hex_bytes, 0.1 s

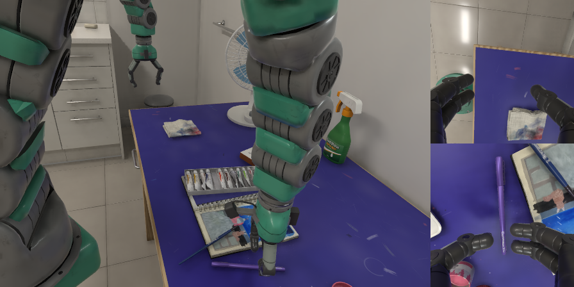R 121 464 366, -1 100 0, 3 0 100, 19, tips 0 -19 129, 12 17 130, -12 18 131. L -254 366 1101, 0 100 0, 92 0 39, 76, tips 0 47 145, 12 -46 146, -12 -46 146. Camera 498, 3 50 87, 100 -7 0

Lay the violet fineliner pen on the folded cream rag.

7FC802860800800800D7F800800800800800800800800800800800800800800800659800800800800800800800800800
